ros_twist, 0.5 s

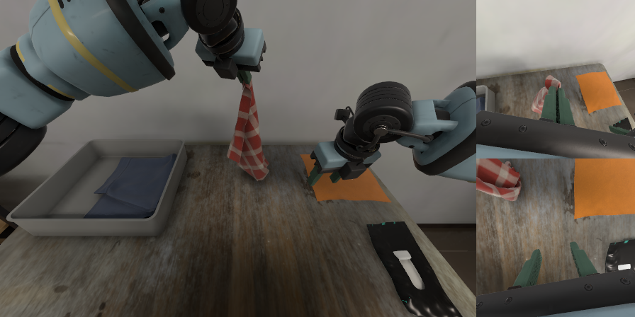R 527 -209 942, 25 4 -97, 16 -99 0, 50. L 651 -15 1144, 68 -29 -68, -40 -92 0, 2. Base. Head 0 40. Camera 216 0 1270, 76 0 -64, 0 -100 0

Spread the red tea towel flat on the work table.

right_twist: {linear: {x: 0.000, y: 0.000, z: 0.000}, angular: {x: 0.00, y: 0.00, z: 0.00}}
right_gripper: {position: 0.050}
left_twist: {linear: {x: -0.044, y: -0.017, z: 0.166}, angular: {x: -0.08, y: -0.18, z: 0.17}}
left_gripper: {position: 0.000}
cmd_vel: {linear: {x: 0.000, y: 0.000}, angular: {z: 0.000}}
head: {pan: 0.00, tilt: 0.00}
